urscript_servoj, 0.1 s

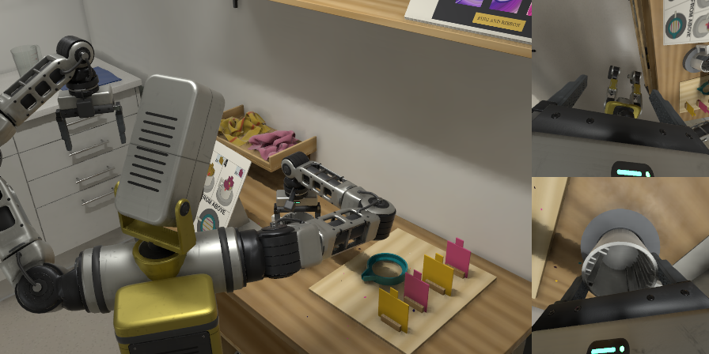R joints 63 62 -62 95 78 -95 -138, 452 -351 78, 0 0 -100, 22 98 0, 97. L joints 139 26 -95 76 -49 115 -122, 382 127 462, 0 0 -100, 0 -100 0, 110. Torso joints 394. Base. Camera -844 -74 1026, 85 -13 -50, -18 -98 -6
servoj([1.1021, 1.0789, -1.0820, 1.6594, 1.3637, -1.6588, -2.4059]) # right
rq_move(30) # right
servoj([2.4216, 0.4497, -1.6534, 1.3203, -0.8606, 2.0155, -2.1351]) # left
rq_move(0) # left
set_torso([0.394])
set_base([0.000, 0.000, 0.0000])

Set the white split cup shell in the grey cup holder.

servoj([1.0996, 1.0794, -1.0839, 1.6558, 1.3590, -1.6559, -2.4038]) # right
rq_move(53) # right
servoj([2.4207, 0.4472, -1.6538, 1.3172, -0.8613, 2.0159, -2.1363]) # left
set_base([0.000, 0.000, -0.0002])
